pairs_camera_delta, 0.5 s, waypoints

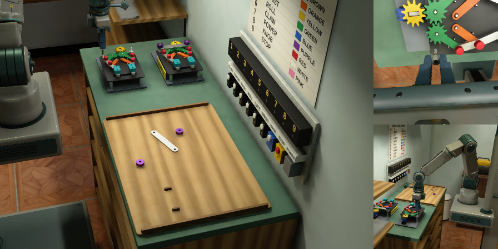R -302 -288 1909, -3 80 60, 31 58 -76, 13. Base. Camera 1038, 3 -80 -60

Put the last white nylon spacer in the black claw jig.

position x=+0 y=+14 z=+11 grip=-13 | base forward=+0 left=+0 turn_left=+0.0
